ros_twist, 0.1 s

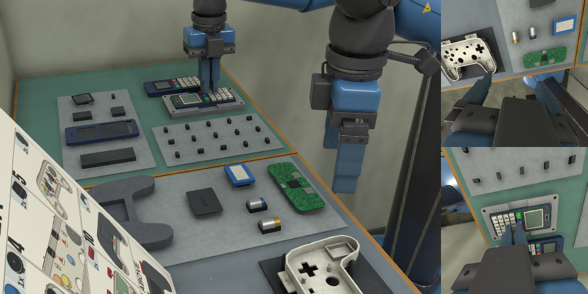R 370 -305 37, 0 0 -100, 93 -38 0, 9. L 494 116 110, 0 0 -100, -71 -71 0, 94. Camera 959 420 448, -56 -65 -51, -76 65 1

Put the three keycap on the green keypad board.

right_twist: {linear: {x: 0.000, y: 0.000, z: -0.010}, angular: {x: 0.00, y: 0.00, z: 0.00}}
right_gripper: {position: 0.007}
left_twist: {linear: {x: 0.000, y: 0.000, z: 0.000}, angular: {x: 0.00, y: 0.00, z: 0.00}}
left_gripper: {position: 0.094}
